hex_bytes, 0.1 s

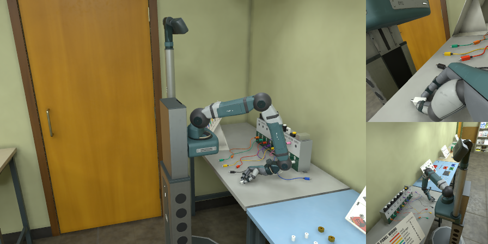R 312 801 1448, -73 57 -37, -43 3 90, 0, tips 16 37 123, 16 57 124, 7 44 66. Base. Camera 812, -1 30 95, 100 3 0

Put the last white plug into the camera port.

8358027CF80F805809FFF8008008008008008008008007F4800800800
